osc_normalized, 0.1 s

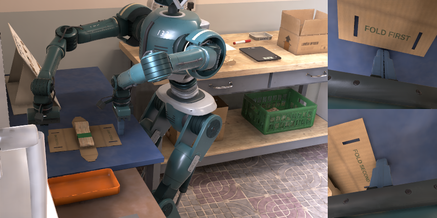R 565 -47 12, 1 0 -100, 93 -36 1, 0. L 298 57 12, -1 0 -100, -36 -93 0, 0. Base. Camera 1181 1335 888, -58 -68 -44, -78 63 6

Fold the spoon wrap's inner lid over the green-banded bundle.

[-0.010, 0.002, 0.006, 0.000, 0.000, 0.000, 1.00, 0.005, -0.004, 0.006, 0.000, 0.000, 0.000, 0.91, 0.000, 0.000, 0.000]
